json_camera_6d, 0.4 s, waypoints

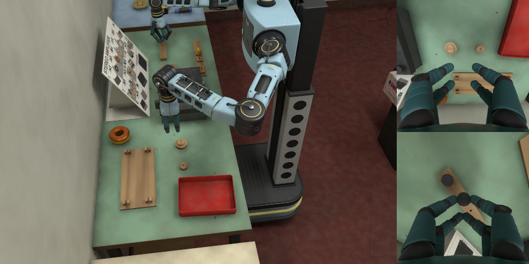R -189 -480 2035, 8 68 73, 89 28 -36, 19, tips 18 -16 131, 19 19 131, -19 6 130, -19 -6 130. L -97 -26 1456, 5 68 73, 10 72 -69, 31, tips 19 24 131, 19 -24 131, -19 -23 131, -19 23 131. Base. Camera 2030, -4 -68 -73
{"right": {"position": [-0.189, -0.480, 2.035], "rotation": [0.445, -0.674, 0.589, 0.892, 0.278, -0.356], "gripper": 0.019, "thumb": [0.018, -0.016, 0.131], "index": [0.019, 0.019, 0.131], "middle": [-0.019, 0.006, 0.130], "ring": [-0.019, -0.006, 0.130]}, "left": {"position": [-0.097, -0.026, 1.456], "rotation": [0.994, -0.107, 0.038, 0.104, 0.721, -0.685], "gripper": 0.031, "thumb": [0.019, 0.024, 0.131], "index": [0.019, -0.024, 0.131], "middle": [-0.019, -0.023, 0.131], "ring": [-0.019, 0.023, 0.131]}, "base": [0.000, 0.000, 0.000]}

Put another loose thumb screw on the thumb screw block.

{"right": {"position": [-0.199, -0.463, 2.039], "rotation": [0.380, -0.762, 0.524, 0.916, 0.231, -0.328], "gripper": 0.004, "thumb": [0.018, -0.008, 0.128], "index": [0.019, 0.007, 0.127], "middle": [-0.019, -0.003, 0.126], "ring": [-0.019, 0.003, 0.126]}, "left": {"position": [-0.096, -0.027, 1.456], "rotation": [0.994, -0.107, 0.038, 0.104, 0.722, -0.684], "gripper": 0.032, "thumb": [0.019, 0.024, 0.131], "index": [0.019, -0.023, 0.131], "middle": [-0.019, -0.022, 0.131], "ring": [-0.019, 0.023, 0.131]}, "base": [0.000, 0.000, 0.000]}
